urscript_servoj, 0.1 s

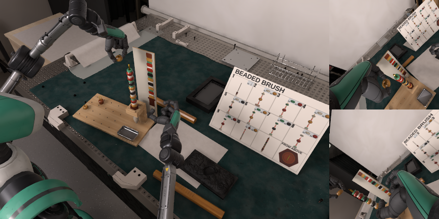R joints 58 76 -41 116 -47 13 -139, 568 -155 1075, 13 99 0, 99 -13 0, 28, tips 16 17 107, 16 77 108, 6 44 74, -10 40 66, -22 39 60. L joints 125 18 -62 72 72 -104 43, 576 41 1194, -1 0 -100, -99 13 1, 12, tips 15 -28 124, 16 -64 125, 7 -45 62, -10 -43 56, -22 -42 50. Torso joints 158. Base. Camera 116 -598 1706, 52 47 -72, 66 -75 -1
servoj([1.0144, 1.3187, -0.7110, 2.0315, -0.8250, 0.2280, -2.4298]) # right
rq_move(180) # right
set_thumb([0.016, 0.017, 0.107]) # right
set_index([0.016, 0.077, 0.108]) # right
set_middle([0.006, 0.044, 0.074]) # right
set_ring([-0.010, 0.040, 0.066]) # right
set_little([-0.022, 0.039, 0.060]) # right
servoj([2.1889, 0.3127, -1.0835, 1.2632, 1.2565, -1.8120, 0.7433]) # left
rq_move(223) # left
set_thumb([0.015, -0.028, 0.124]) # left
set_index([0.016, -0.064, 0.125]) # left
set_middle([0.007, -0.045, 0.062]) # left
set_ring([-0.010, -0.043, 0.056]) # left
set_little([-0.022, -0.042, 0.050]) # left
set_torso([0.158])
set_base([0.000, 0.000, 0.0000])

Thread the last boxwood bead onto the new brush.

servoj([1.0178, 1.3197, -0.7137, 2.0326, -0.8273, 0.2276, -2.4261]) # right
set_index([0.017, 0.077, 0.108]) # right
set_middle([0.007, 0.044, 0.074]) # right
set_little([-0.021, 0.039, 0.060]) # right
servoj([2.1909, 0.2429, -1.1023, 1.1873, 1.2212, -1.7752, 0.7438]) # left
rq_move(255) # left
set_thumb([0.016, -0.038, 0.121]) # left
set_index([0.016, -0.054, 0.122]) # left
set_middle([0.007, -0.045, 0.063]) # left
set_ring([-0.010, -0.043, 0.055]) # left
set_base([0.000, 0.000, 0.0003])
